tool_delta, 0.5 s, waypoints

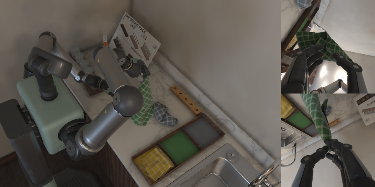R 90 955 921, 56 76 33, -23 -24 94, 0, tips 0 -7 145, 23 -1 145, 0 11 150, -23 -1 145. L 5 1204 1016, 88 -11 -46, 15 -85 50, 26, tips 0 22 145, 23 -21 147, 0 -21 147, -23 -21 147. Base. Camera 2320, 6 76 64, 100 -8 0

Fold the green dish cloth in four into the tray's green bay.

R500500500t500508496i500500500m500488495r500500500 L500500500500500500501t500500500i500500500m500500500r500501500 B500500500
